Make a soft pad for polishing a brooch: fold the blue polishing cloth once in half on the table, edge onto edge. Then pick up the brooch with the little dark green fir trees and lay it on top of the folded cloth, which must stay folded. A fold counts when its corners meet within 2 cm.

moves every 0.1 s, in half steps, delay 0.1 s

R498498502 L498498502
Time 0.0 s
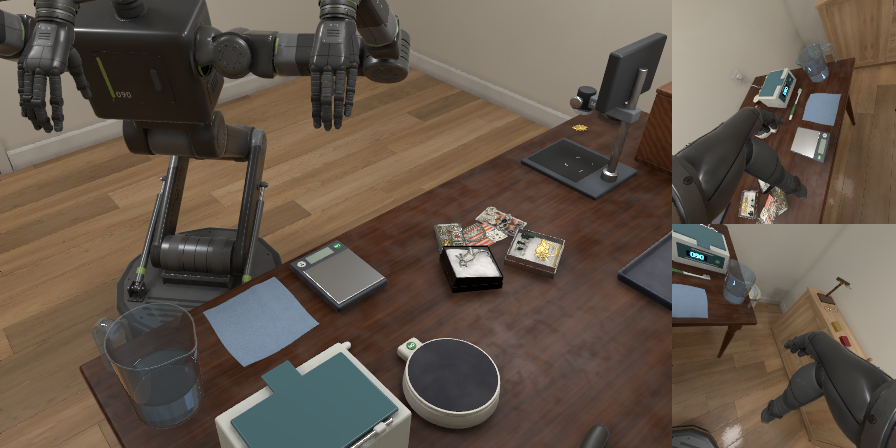C537 R386615483500600500487500401096t515488623i521606624m504606625r487607622l472604602e310577518 L495614481500600500513500599096t515512623i521394624m504394625r487393622l472396602e526621552

R498504502 L498504502
R498518500e504530482 L498516500e499522492
R498536498502500500500e503556470 L498534498502500500500e498544482
R498554496e503574462 L497550494e496566474
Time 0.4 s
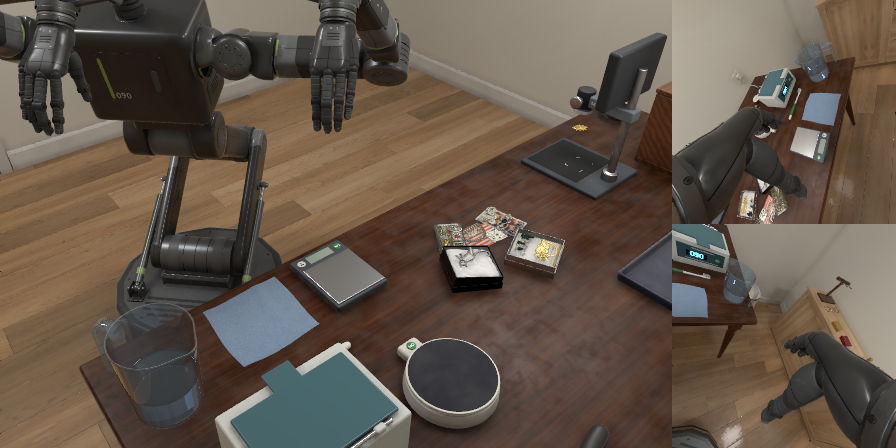C537 R386617483500600500487500401096t515488623i521606624m504606625r487607622l472604602e310579517 L495617481500600500513500599096t515512623i521394624m504394625r487393622l472396602e526623552

R498560496e503574464 L497558494e495580467
R498558498500500500500e503572464 L498558500500500498500e495582467
R498550502e503566468 L500550504e497574470
R498542504e504560472 L498540504e496562472
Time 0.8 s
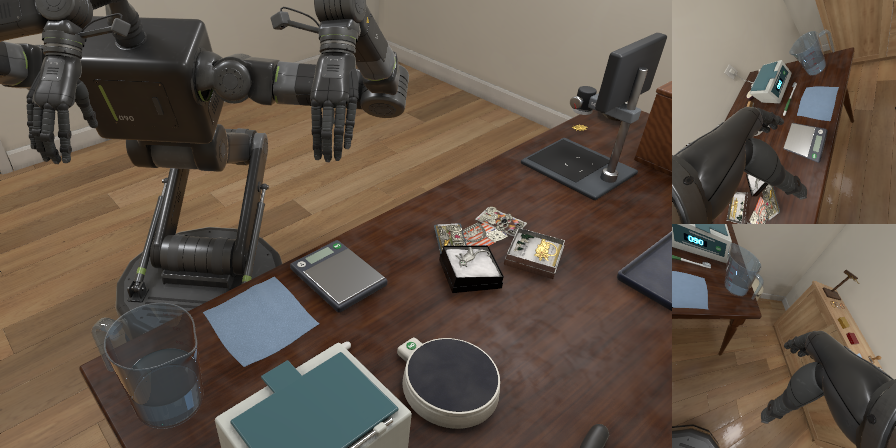C537 R386630482500600502487502401096t515488623i521606624m504606625r487607622l472604602e311594509 L495629479500600501513499599096t515512623i521394624m504394625r487393622l472396602e525638546

R498544504e507562470 L498544502e496564472
R498544502e507564468 L498544502e496564472
R500542502e509562469 L498542504e496560474
R498548496504500498500e507562468 L499534506e498552478
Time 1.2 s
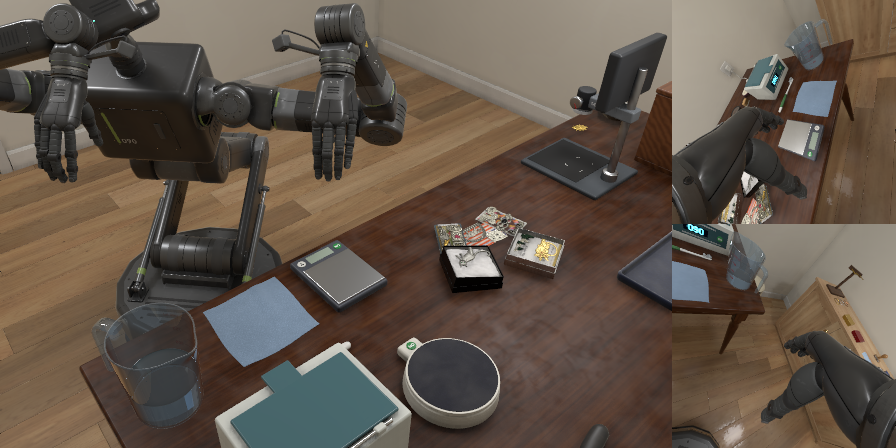C537 R385639482500600501487501401096t515488623i521606624m504606625r487607622l472604602e311607503 L495639479500600501513499599096t515512623i521394624m504394625r487393622l472396602e524651540

R497558490506500499500e501566468 L499528508e499544486
R496564482508500499500e501570466 L499522508e501532492
R495544486e502556474 L497510508498500500500e500520496
Re503528488 L497498508e500508502
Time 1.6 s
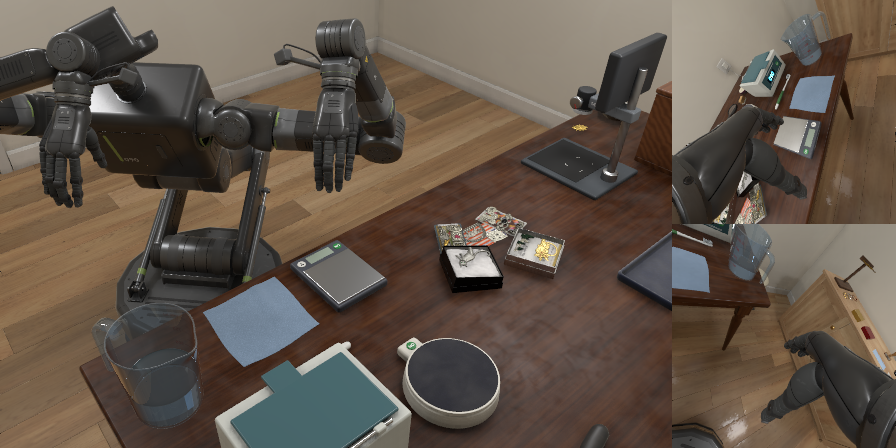C537 R385651479501600506487506401096t515488623i521606624m504606625r487607622l472604602e312620497 L495645481500600501513499599096t515512623i521394624m504394625r487393622l472396602e524660537

R498500504500500500500
L499494506
hold
L498502498
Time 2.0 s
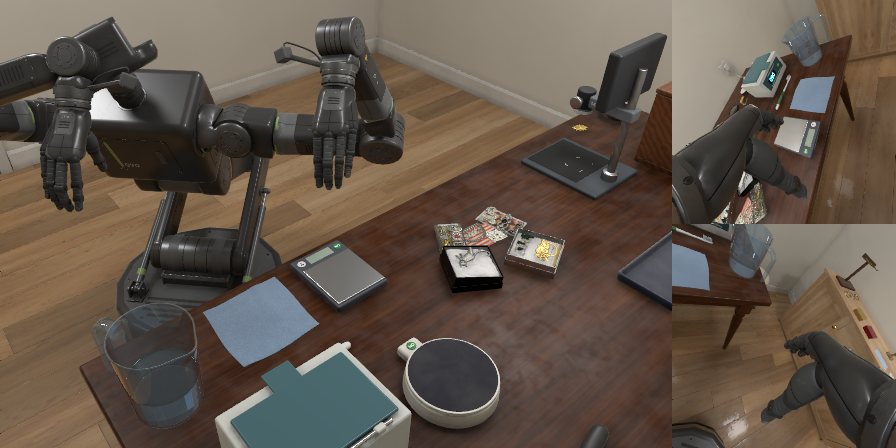C537 R385651479501600506487506401096t515488623i521606624m504606625r487607622l472604602e312623496 L495644482500600500513500599096t515512623i521394624m504394625r487393622l472396602e524661537

hold
L498498502r500501500
Li501500500m501500500r500518501l500505503
Li502500500r501547490l503533506
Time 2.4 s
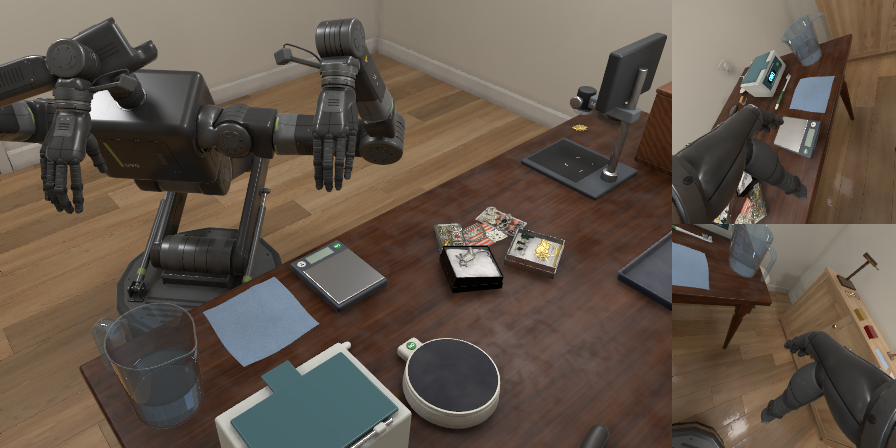C537 R385652479501600506487506401096t515488623i521606624m504606625r487607622l472604602e312623496 L495644481500600500513500599096t515512623i521394624m504394625r487394622l472396602e524661537

Li502500500m502500500r502563461l507560489
Lr502544450l507557460
Lr501518457l502530454
Lr501502480l501506472
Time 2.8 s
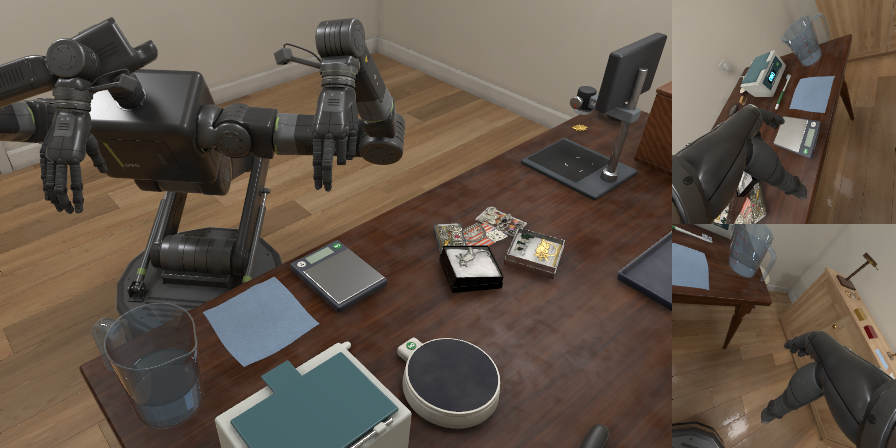C537 R385652479501600506487506401096t515488623i521606624m504606625r487607622l472604602e312623496 L495644481500600500513500599096t515512623i523394624m506394625r489459579l478461580e524661537

Ll501500492
Lr500500498l501500498
Ri499500500m500495500r500499500 Ll501500498
Ri497500500m500471496r500482501l500495503 Lr500500499
Ri495500500m501446477r501452490l503467506 Ll500500498
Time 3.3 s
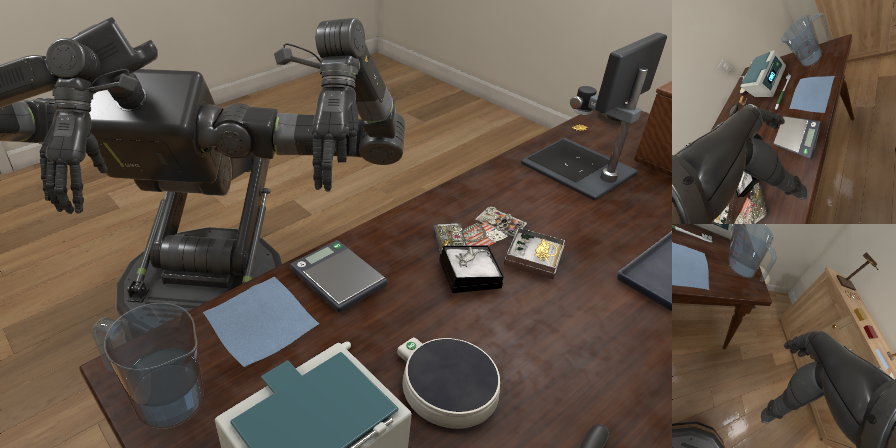C537 R385652479501600506487506401096t515488623i521606624m504605625r487606622l472604602e312623496 L495644481500600500513500599096t515512623i523394624m506394625r490460567l479462562e524661537

Ri495500500m502447460r502438461l507440489
Rm502469455r502456449l507443460
Rm501490471r501482461l502470455 Ll500499499
Rr501498481l500495471
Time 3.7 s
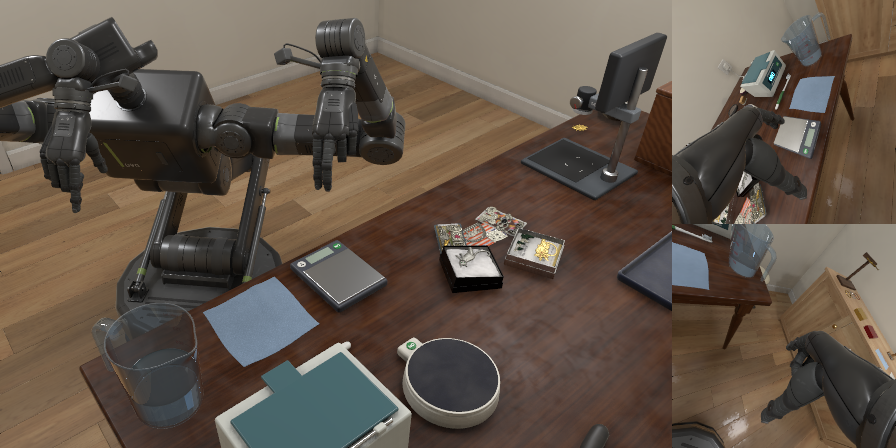C537 R385652479501600506487506401072t515488623i515605624m506545587r489542587l478544592e312623496 L495644481500600500513500599096t515512623i523394624m506394625r490460566l479462561e524661537

Rl501501489
Rr500500495l501500495
R500498502t500501500i500496501 Lt500499500i501503501m500501500
R516504497507512487500t500506502i500488502e502492504 L493500489500504500500t500494501i501510501m500507500
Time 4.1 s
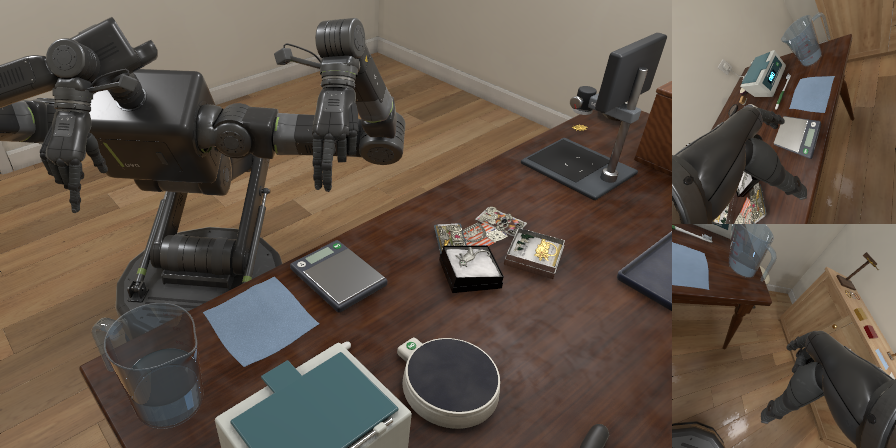C537 R385652479501600506487506401072t515488623i515605624m506544575r490540568l479539561e312623496 L495644481500600500513500599096t515512623i523394624m506394625r490460566l478461560e524661537

R539512493515532469500t500512501i500483501e503478512 L486506471500510500500t500488501i500515501m500512500
R553518488520546456500t500515501i500486501e504468518 L483510458500514500500t500486501i500512500m500512500
R555516489522550454500i500489500e509482509 L484510456500516500500t500488500i500511500m500512500
R551512486524552456500t500510500i500488500e515504493 L481508458498516500500t500489500i500511500m500512500
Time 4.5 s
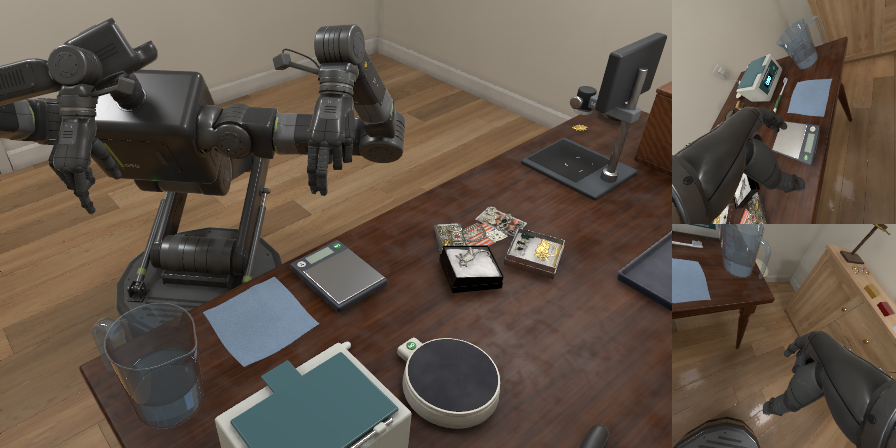C537 R392654477520597512471518406052t515499625i515589625m506544575r490540566l479539560e312619498 L493646476500600500519500598079t515501624i524409626m506405625r490460566l478461560e524660536

R549514486526552458500t500512500i500489500 L479510458498516502500t500487500i500511500m500512500
R548512484525554460500t500512500i500489500 L482510456498516502500t500487500i500511500m500512500
R546510484525554462500t500510500i500489500 L481510458500514500500t500489500i500512500m500512500
R544508484527556464500t500509500i500494500 L481508458500514500500t500490500i500507500m500512500
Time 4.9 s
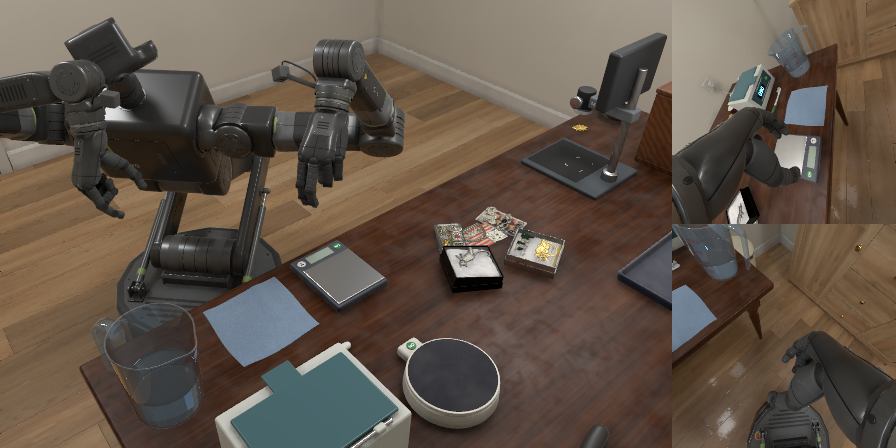C537 R404657474552584514449544426032t515513625i515576626m506544575r490540566l479539560e315622496 L489648467500600500530500595050t515486624i524422626m506419625r490460566l478461560e523656536

R540508481529556466500t500509500i500495500 L481508458498516500500t500492500i500506500m500505500
R538508479531556468500t500503499i500493499m500500499 L482510456498516500500t500497500m500505500
R536508479531554468500i500498500 L482510456498516500500t500497500
R532508479531556470500t500503500 L481510458498514500500t500497499i500503499m500503499r500500499
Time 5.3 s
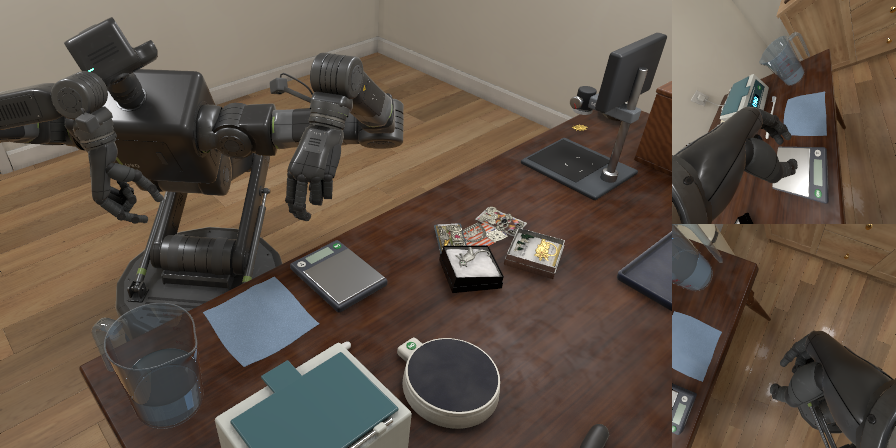C537 R414658469574567505440569460018t515523625i515567626m506544574r490540566l479539560e319626492 L486651458500600500540500592031t515476624i524431626m506430625r490460566l478461560e522650534

R530508478532558473500t501511499i501492498m500500499r500501499l500500499 L481508458498514502500t499500500i500501500m500501500r500500499
R530508476534558473500t500500501i500501500r500500499e515514491 L481510458500516502500t500499500r500500501
R528508476534556475500t499500500m500500501r500500501l501500500e517516491 L481510458500516500500i500499500r500500501
R524508476534556477500i499506501r500500501e515520491 L481510458498514500500e486476471
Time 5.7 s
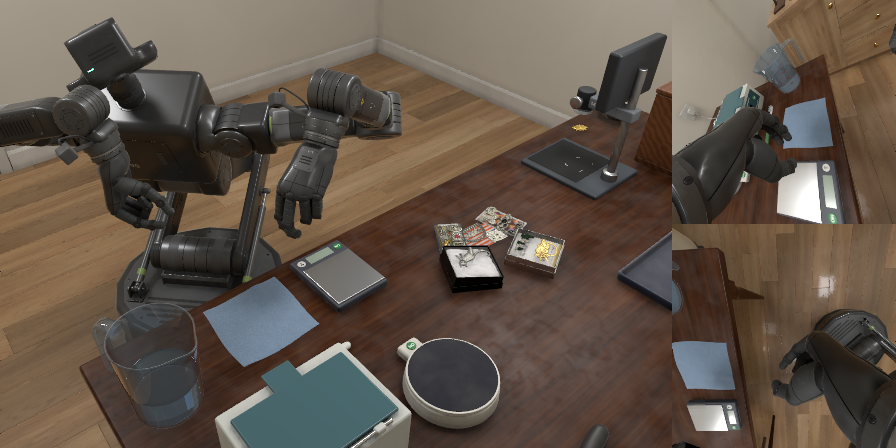C537 R421660464584552486447585501010t516528624i516562625m506544573r490540565l478539559e322630490 L482653449499600500549500587028t515475624i524433626m506432625r490460566l478461560e520644531

R524510478536556477500l500500501e515522489 L482508456498514500500e485478469
R522510476536556477500 L482510456498516500500
R520510476538554477500 L481508458498516500500
R520508478540554479500 L481508458498514500500
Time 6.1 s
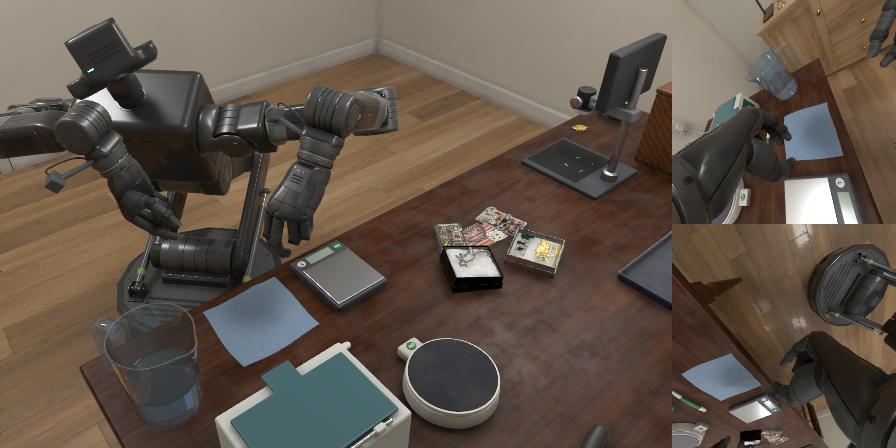C537 R426662458582545465469587539015t515526624i515568626m506544574r490540566l478539560e324633488 L479656440500600500558500581027t515474624i524432625m506432625r490460566l478461560e517639525

R518508477540554479500 L481510460500514502500
R518510477540554479500 L483512462500514500500
R516510475542554479500 L483512464498512500500
R518510477544554482500 L483512466498512500500
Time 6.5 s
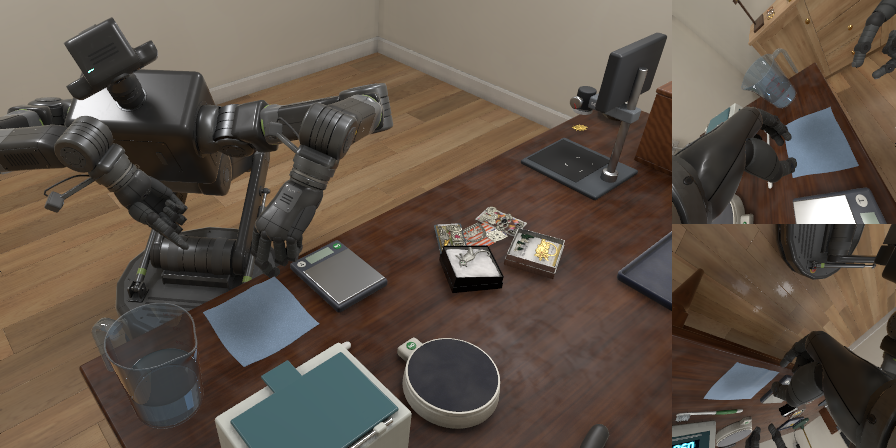C537 R430664452572546448502574567015t515526624i515568626m506544574r490540566l478539560e327637487 L475658431499600500567500575027t515474624i524432625m506432625r490460566l478461560e513634518

R516508477544554482500 L485512469498510500500
R516508479544552480500e512500499 L486514473500510500500
R516508477544552480500e512496501 L486516477500508500500
R516506475546552480500e514498501 L486516479500508500500
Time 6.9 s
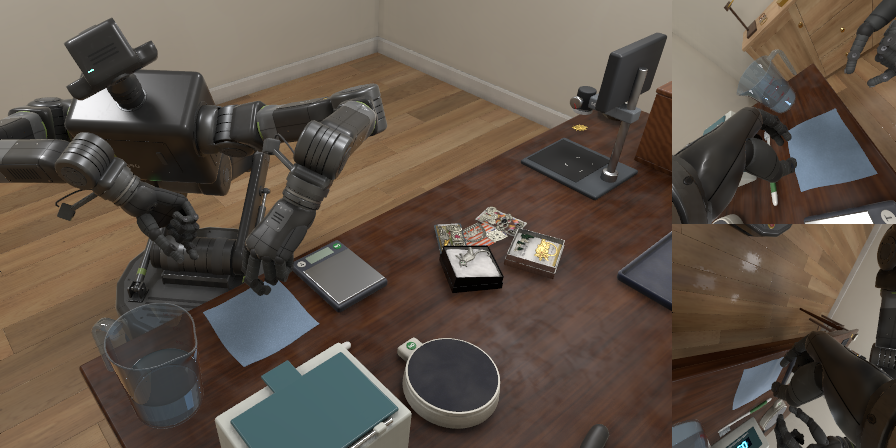C537 R433667446557555439538548579015t515526624i515568626m506544574r490540566l478539560e329639486 L472661424500600500572500569027t515474624i524432625m506432625r490460566l478461560e509633512

R516508477546550480500 L486518481498506500500
R514506477546550478500 L486518481498506500500
R514506475546548478500 L486518479500506500500
R518506477533536485500 L486516479500506500500
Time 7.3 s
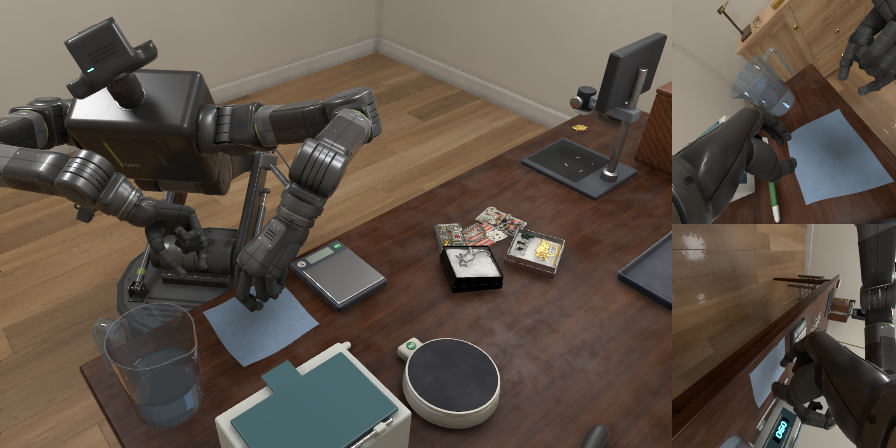C537 R436670441544567441570516570015t515526624i515568626m506544574r490540566l478539560e331639486 L470666420500600500575501566027t515474624i524432625m506432625r490460566l478461560e507633508

R521512484517516493500 L486518481500506500500
R525516488 L486518481498506500500
R523518486 L486518481500506500500
R523516486 L486518481500508500500
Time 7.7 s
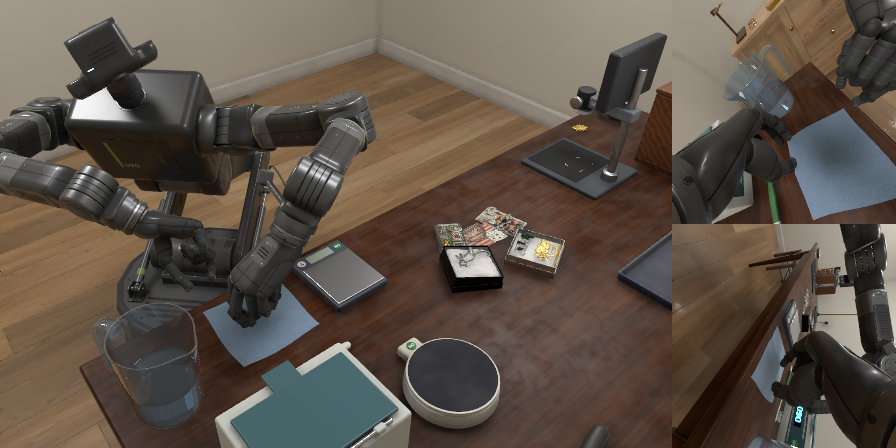C537 R440673437540574446581500559015t515526624i515568626m506544574r490540566l478539560e336641485 L467670415500600500578500562027t515474624i524432625m506432625r490460566l478461560e504633503

R525516488 L488516481500508500500
R517512493 L491512487
R508504499
L498496500498500500500
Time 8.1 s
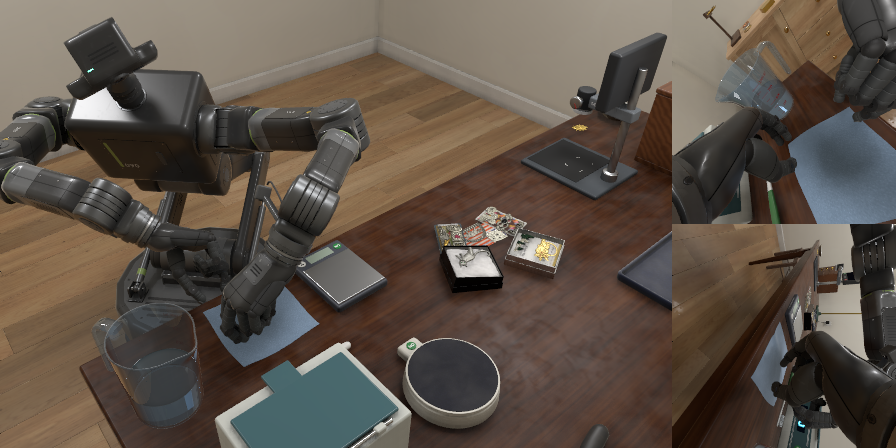C537 R445676434540574446581500559015t515526624i515568626m506544574r490540566l478539560e343645485 L465674411499600500581500559027t515474624i524432625m506432625r490460566l478461560e500634498

hold
L498496502
hold
hold
R496496504 L498496506
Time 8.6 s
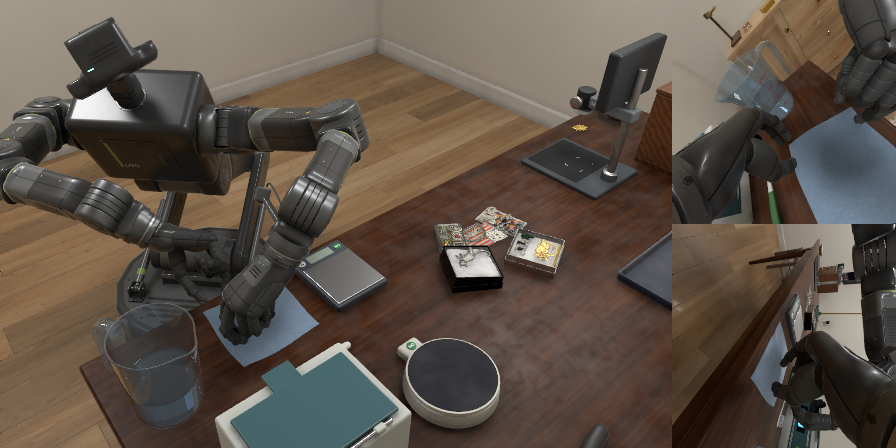C537 R445676434540574445581500559015t515526624i515568626m506544574r490540566l478539560e343645485 L465674411499600500581501559027t515474624i524432625m506432625r490460566l478461560e500634498

R496494504 L496494506
hold
hold
hold
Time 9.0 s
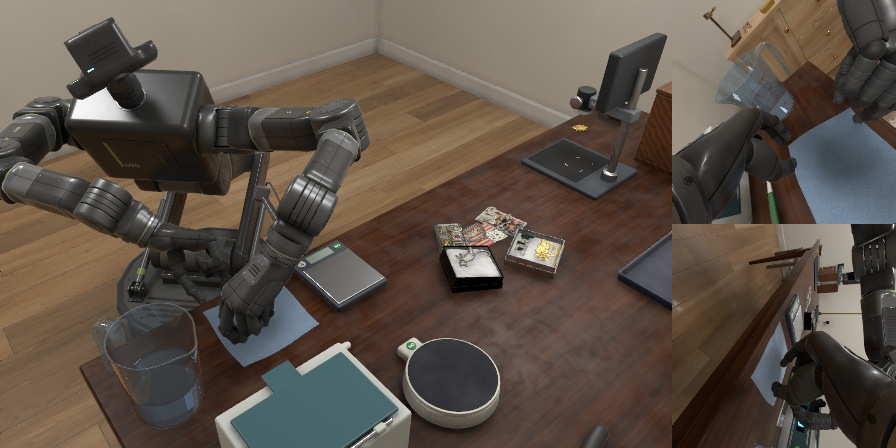C537 R445676434540573445581500559015t515526624i515568626m506544574r490540566l478539560e343645485 L464673411499600500581501559027t515474624i524432625m506432625r490460566l478461560e500634499

R502510502498502498500 L496514498
R504520500 L495528492
R504526500 L493536491
R504524500 L495530494
R502520502 L496524500
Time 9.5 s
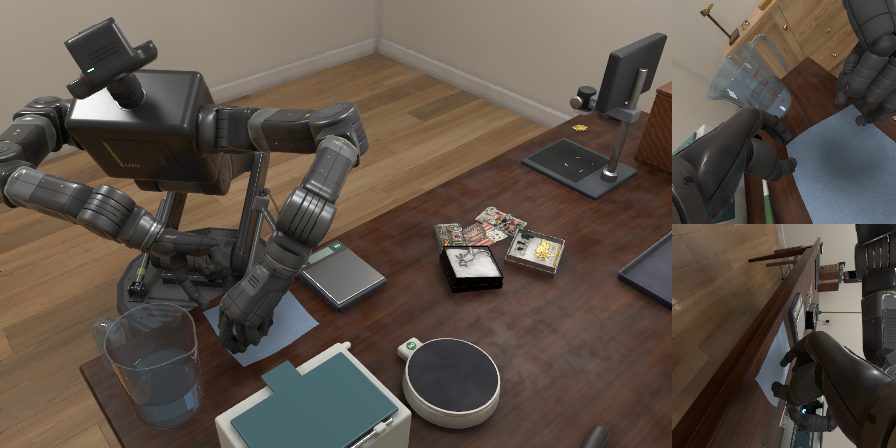C537 R446680433540573444581500558015t515526624i515568626m506544574r490540566l478539560e343647485 L464678409499600500581500559027t515474624i524432625m506432625r490460566l478461560e500636497

R500516504 L496520502
L498510502
L498502502
R498498502
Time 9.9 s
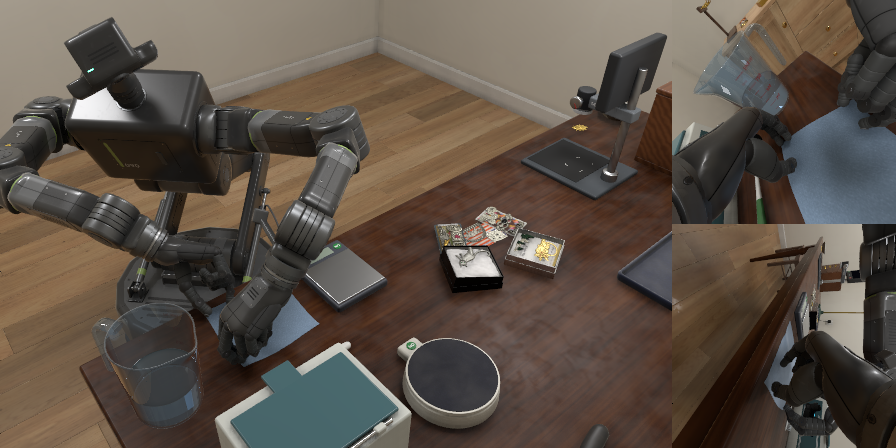C537 R446683433540573444581500558015t515526624i515568626m506544574r490540566l478539560e343648484 L463683409499600500581501559027t515474624i524432625m506432625r490460566l478461560e500637497

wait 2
R498500504 L498500504
R498502504 L498504504
R498506502 L500506502
R500508502 L500508502
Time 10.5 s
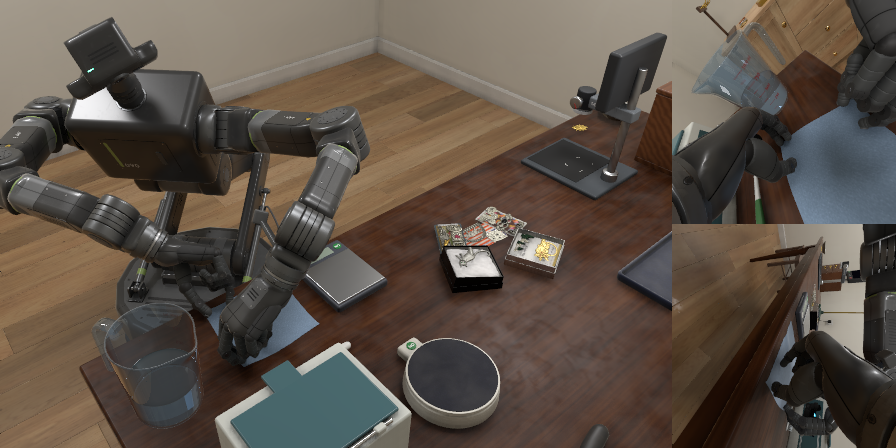C537 R446684434540573444581500558015t515526624i515568626m506544574r490540566l478539560e343649484 L463684409499600500581501559027t515474624i524432625m506432625r490460566l478461560e500638497

R500508502 L498508502
R498508502
R498506502t501500500
L500506502
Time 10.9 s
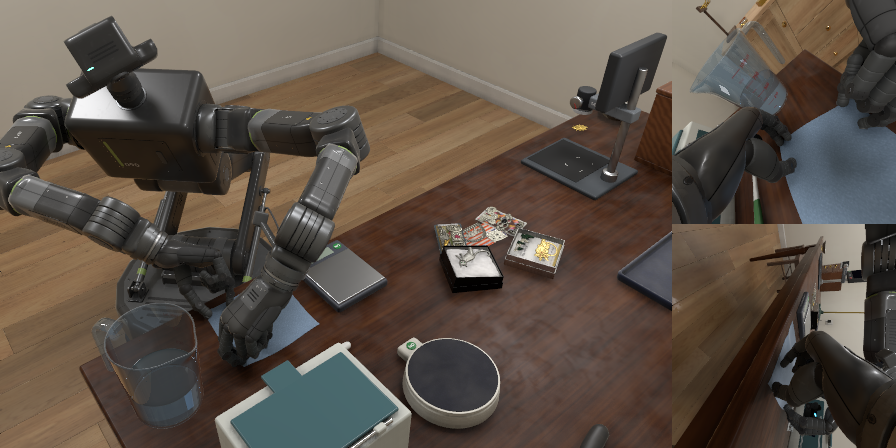C537 R446685434540572444581500558015t514526624i515567625m506544574r490540566l478539560e343650484 L463684409499600499581501559027t514474624i524432625m506433625r490460566l478461560e500638497

Lm501499500
R500504502
Rt502500501
hold
Rt503500501
Li500499501
L500504502502500498500
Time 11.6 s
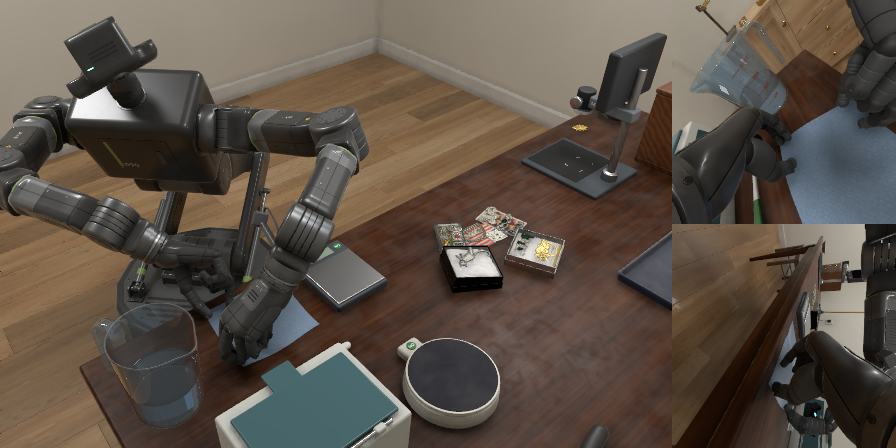C537 R446685434540572444581500558014t514526625i515568625m506544574r490540566l478539560e343650484 L463684409499600500581501559027t515474624i524432625m507432625r490460566l478461560e500638496

R500504502 L500504502502500496500t501500501m499499501
R500502502t504499500i501501500 L500502502502500496500m499500500
L500504502
Lt500500499
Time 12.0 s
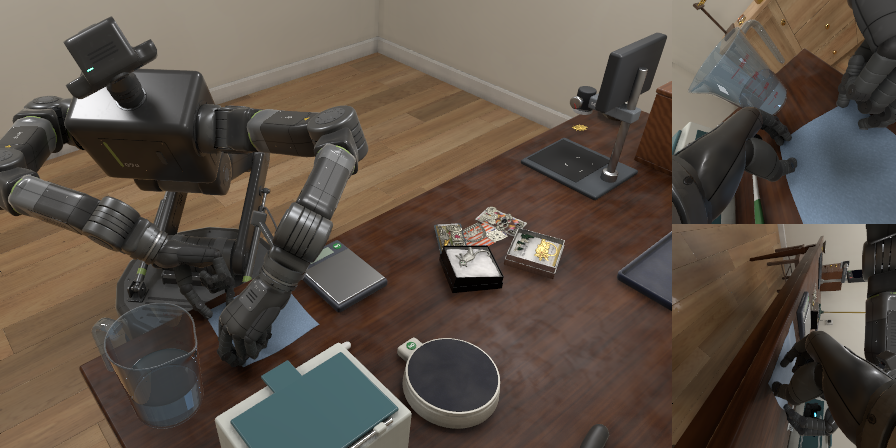C537 R446685433540572444581500558015t514526625i515568625m506544574r490540566l478539560e343650484 L463684409501600501581499559027t515474625i524433626m506432625r490460566l478461560e500638496

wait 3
Li500498500
Ri500501501
Rt504499500
Rt502502500i499500500 L500502502500500500500i500499500
Rt501509498i501493498m500500499r500500499l501500499 L500504502t500494499i500503499m500503499r500500499l501500499
Rt501515496i501487496m500500497r500500497l501500497 Lt501488497i499506499m500506498r500500497l501500497
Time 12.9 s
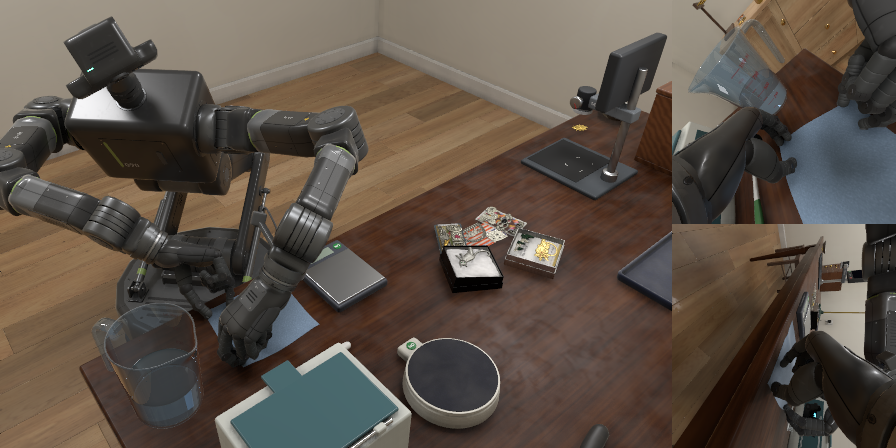C537 R446685434540572444581500558015t515526624i515567626m506544574r490540566l478539560e343649484 L463684409500600501581499559027t515474624i524433625m506432625r490460566l478461560e500638496

Rt502517496i502485496 Lt501484496i499508499m500507498
Ri502490497m500500497r500500497l501500497 Li499507499m500506499r500500497l501500497
R498502502t501503499i501496499m500500497r500500497l501501497 L500504504t500493498m500504499r500500497l501500497
Rt500498501i500501501m500500497 Lt499512504i501493502m500495502r500500502l500500502
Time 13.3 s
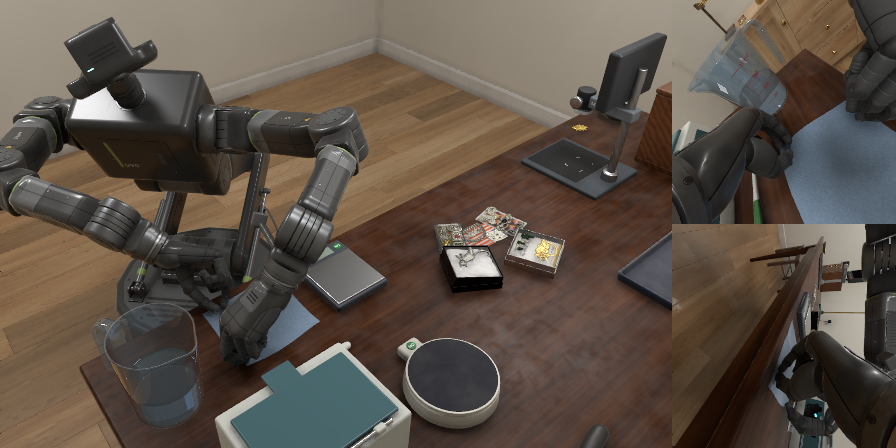C537 R447685434540573444581500558000t516541621i517555622m506544571r490540563l479539557e343650484 L463684409500600501581500559005t516460620i523440624m506439623r490460563l479461557e500638496

R498498502t499497501i499502501m500500497r500500497l500500498 L498496502500500500500i501491502r500499503
Ri499501501m500500497r500501497l500500498 Li502490503
Rt500500501m500500497l500500498 Li501492502r500500502l500500502
Rm500500497r500501498l500501498 Li501494502
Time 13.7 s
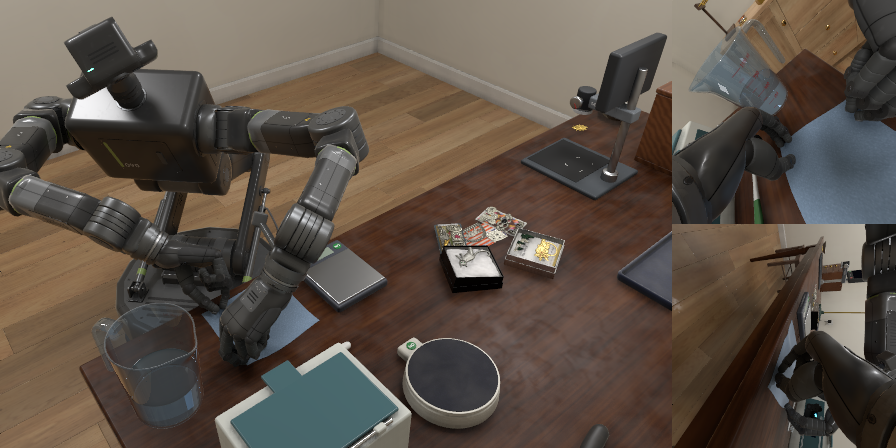C537 R447685434540573444581500558000t515539622i517555623m506544567r490540560l479540554e343649484 L463684409500600501581500559020t515470624i524435625m506435625r490460565l479461559e500638496

Ri500500501m500500497r500501498
Rt499489502i498511503m500500509r500499508l500499507
Rt499488502i498514503 Li500498500
Ri498515502m500500508 Li500499500
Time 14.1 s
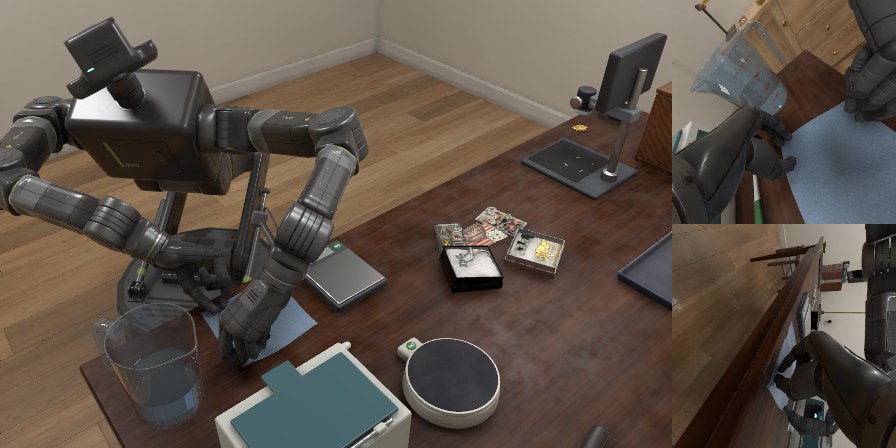C537 R447685434540573444581500558001t515535623i516559625m506543569r490540562l479539556e343649484 L463684409500600500581500559024t515472624i524432626m506434625r490460566l479461560e500638496

Ri499510501r500500502
R500498504t501497500i500508500 Li500500499
R500492504t501497500i500506500
R498490502t501497500 Li500501500
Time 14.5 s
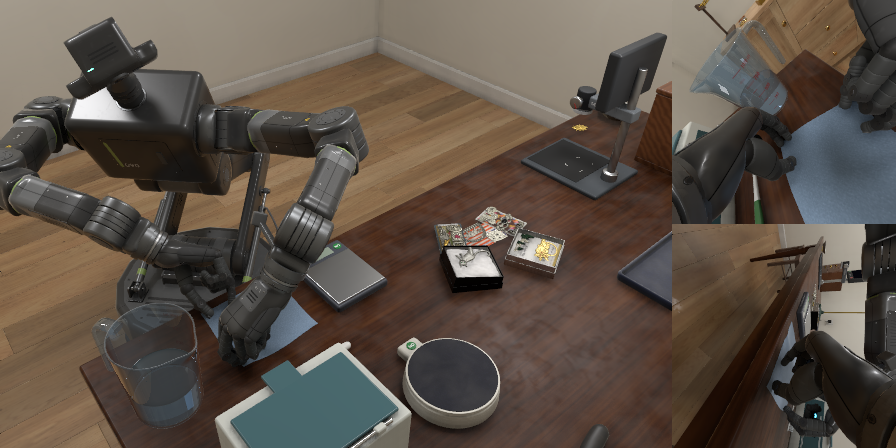C537 R447685434540573444581500558015t515528624i515572626m506544574r490540566l478539560e343649484 L463684409500600500581500559024t515472624i524432626m506434625r490460566l479461560e500638496

R494490498500500498500i500498500
R492496495i500494500 Li500502500
Li500502500
Li500503500
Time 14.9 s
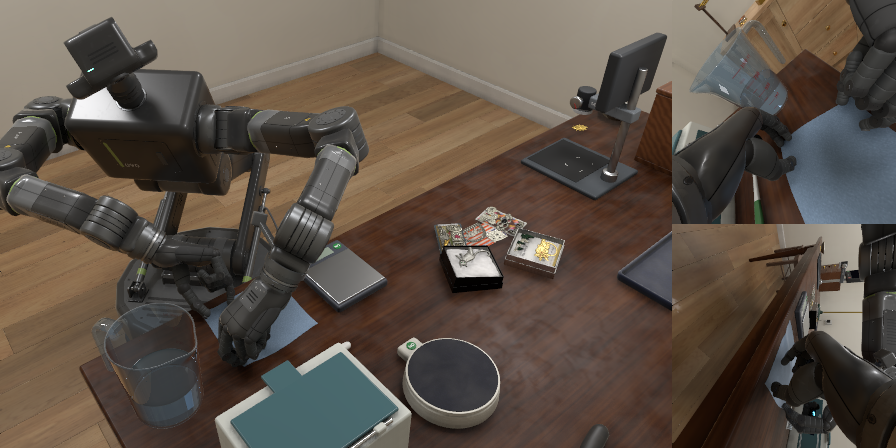C537 R446684433541573445581499558017t515525624i515570626m506543574r490540566l478539560e342649484 L463684409500600500581500559023t515472624i524433626m506434625r490460566l479461560e500638496

hold
R500500502
Li499501499
R498502502
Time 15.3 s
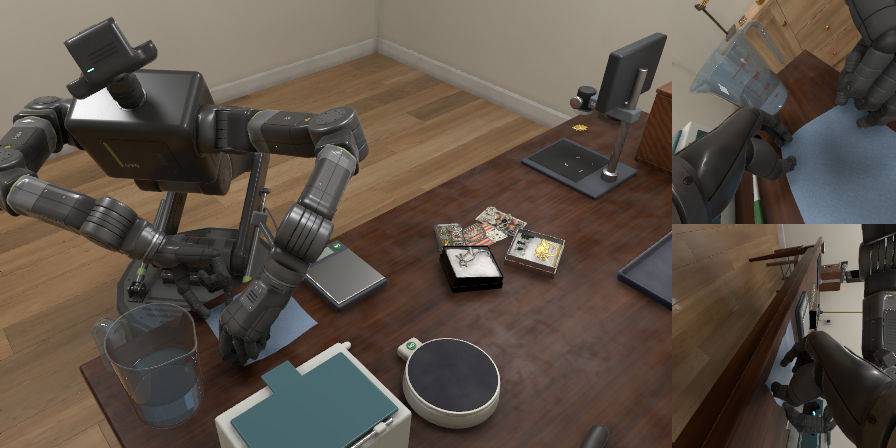C537 R446684433541573445581499559016t515525624i515569626m506543574r490540566l478539560e343649484 L463684409500600500581500559022t515472624i524435626m506434625r490460566l479461560e500638496

hold
hold
Li500499500
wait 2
R498502502
R498506502 Lt499501500
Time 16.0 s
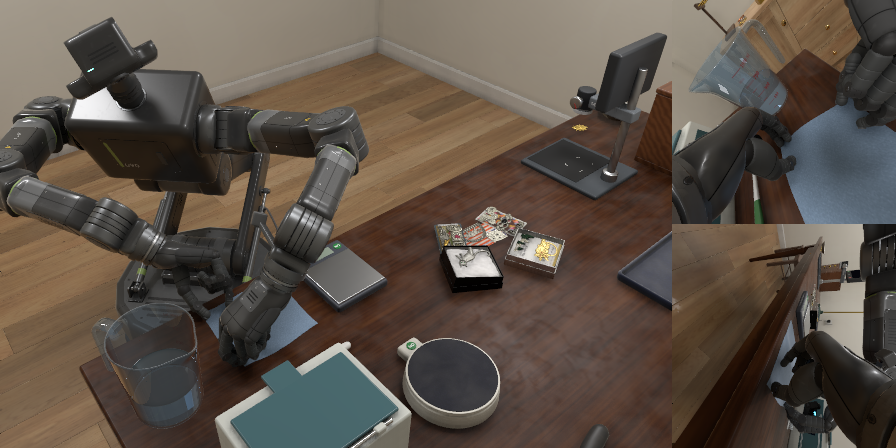C537 R446684433541573445581499558016t515525624i515569626m506543574r490540566l478539560e342650484 L463684409500600501581500559022t515471624i523435625m506434625r490460566l479461560e500638496

R498508504
R500510504t501500500
R500508502
R500506502502498502500i501499499 L500500502
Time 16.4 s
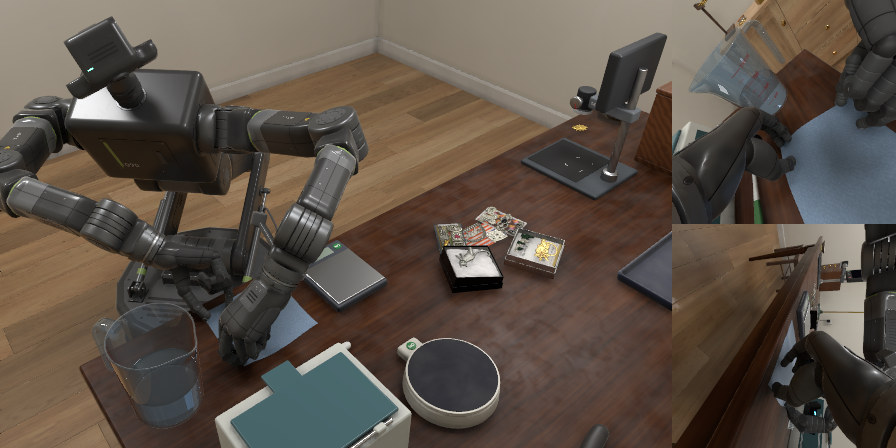C537 R446685433541572444581499558016t514525624i514568626m506543574r490540566l478539560e342650484 L463684409500600501581500559022t515471624i523435625m506434625r490460566l479461560e500638496

Li501500501
Rt502501501 Lt500502501m501500501
Rt502500500
Rt502505499i501495499m500500499r500501499l500500499 Lt500501500
Rt503511498i502490498m500500497r500500497l501500497 Lt501500500i500499500
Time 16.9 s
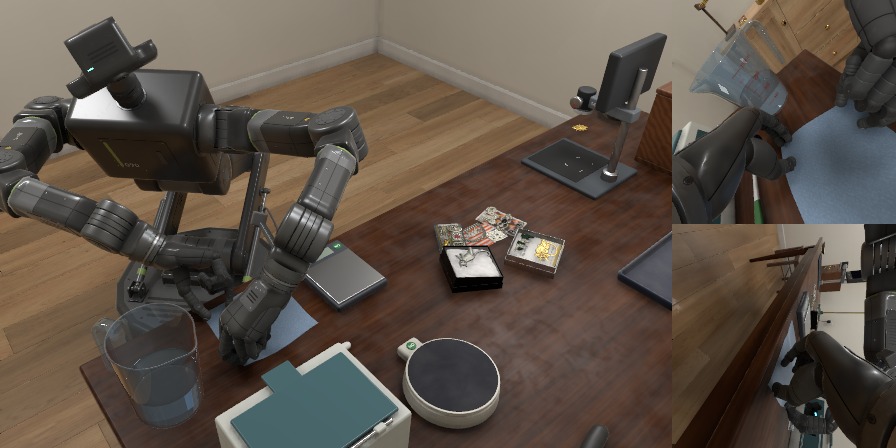C537 R446685433541573445581499559015t513525624i515568625m506544574r490540566l478539560e343650484 L463684409500600500581500559022t514472625i524435626m507435626r490460566l479461560e500638496

R498506502t503517496i503484496 Lm499500500
R496508502502500500500t503517495i503482495m500500497r500500497l501501497
Rt502513496i502485496m500500497r500500497l501501497
R496506500502500500500m500500497r500500497
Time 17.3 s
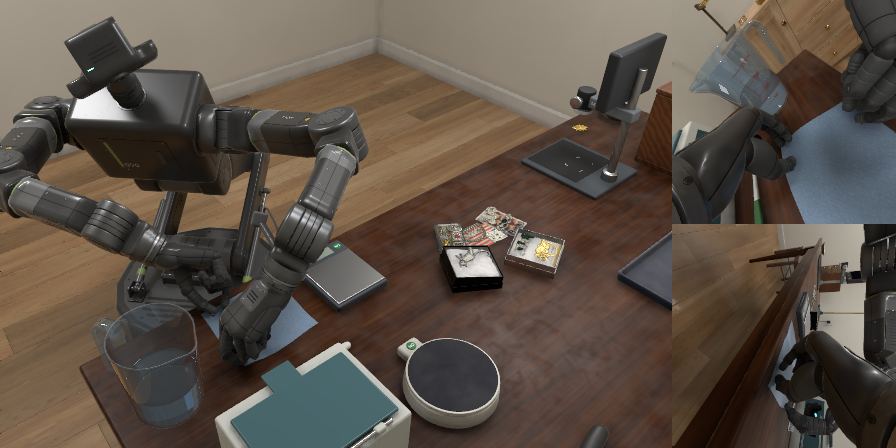C537 R446685433541573445581499559000t516540621i516557622m507543571r490540563l479539557e343651484 L463684409500600500581500559022t515472625i524435625m506435625r490460566l479461560e500638496

Rt501505499i502491498m500500497r500500497l500500498
R496508500502500500500t501506498i502490497m500500497r500500497l500500498
Rt500504499i501493498m500500497l500500498 Lm500499500
R496510498502500498500t500507498i501490497m500500497r500501497l500501498 Li500499500
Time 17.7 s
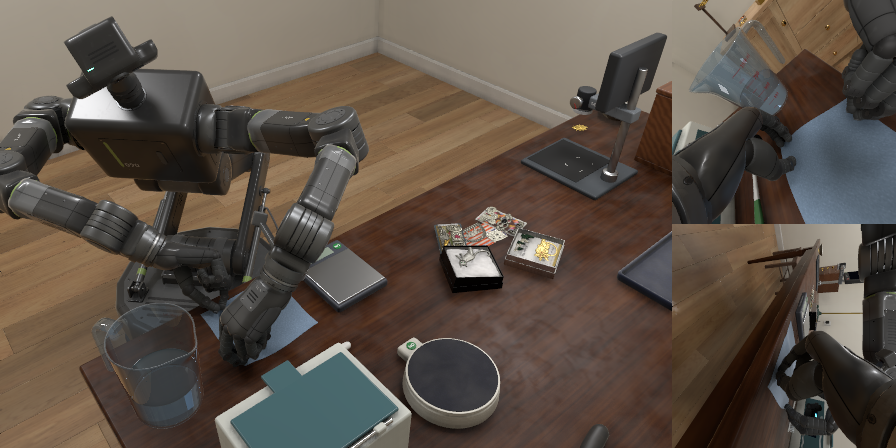C537 R446685433542573446581497559000t516543620i517554623m507544567r490540559l479540554e343651484 L463684409500600500581500559022t515472625i524435625m506435625r490460566l479461560e500638496

Rt500504499i501492498m500500497
Rt501508497i502489496m500501498l500501499 Lt501501500m501499500
R496508498t501507498i502491497m500501498r499501499l500501499 Lm501500500
Rt501510497i502488495m500501499
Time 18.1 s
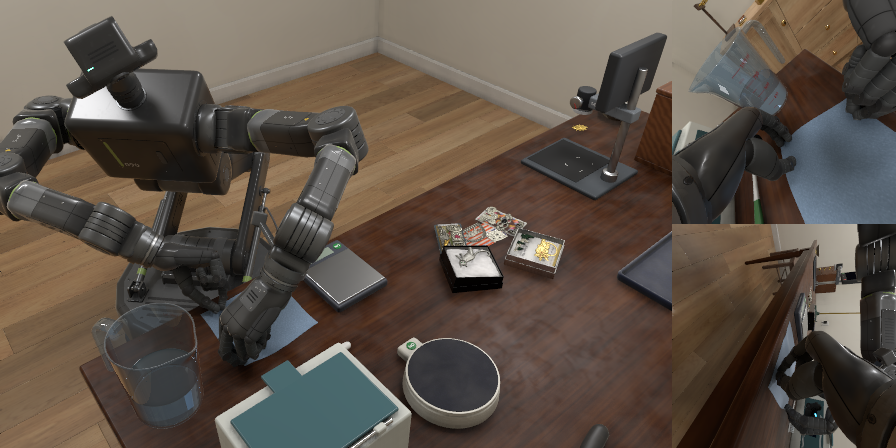C537 R446685433543573447580495559000t516543621i517553623m507544563r490541557l479541551e342652484 L463684409500600501581500559023t515472624i524435625m507434625r490460566l479461560e500638496

Rr499502499
Rt501511496i502487495
R496508498500502500500
Ri502486494
Rt502511495i503486494
Lm499500500
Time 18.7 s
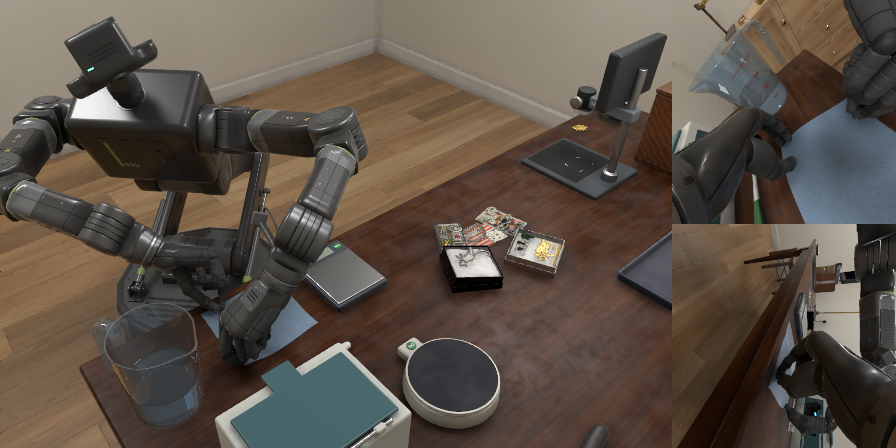C537 R446685433544572446581495559000t516544622i517553624m507545563r490543556l478542551e342652484 L463684409500600501581500559023t515472624i524435625m507434625r490460566l479461560e500638496

R498498502500500500500 L498498502t500500499
Rt501511496i502485494 Li500499501
hold
L500498502t500500501
